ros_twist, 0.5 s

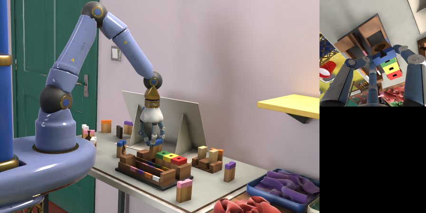R 408 -136 130, 3 0 -100, 51 -86 2, 35, tips 0 -8 146, 52 30 148, -7 4 148. Base. Camera -635 -1109 574, 73 65 -20, 68 -74 6

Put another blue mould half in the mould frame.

twist: {linear: {x: 0.001, y: -0.018, z: -0.023}, angular: {x: -0.06, y: 0.00, z: 0.00}}
gripper: {position: 0.020}
thumb: {thumb_x: 0.000, thumb_y: 0.000, thumb_z: 0.000}
index: {index_x: 0.000, index_y: 0.000, index_z: 0.000}
middle: {middle_x: 0.000, middle_y: 0.000, middle_z: 0.000}
cmd_vel: {linear: {x: 0.000, y: 0.000}, angular: {z: 0.000}}
